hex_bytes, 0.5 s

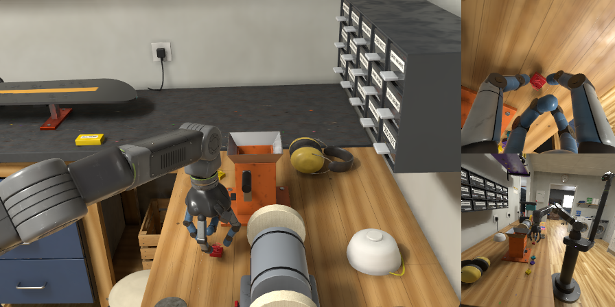R -69 669 917, 6 100 3, -95 5 32, 45, tips 0 -30 147, 30 0 146, 0 30 146, 20 0 104. Camera 710, -2 44 90, 100 5 0

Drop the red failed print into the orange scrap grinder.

7FB803885800800800B3B800800800800800800800800800800800800
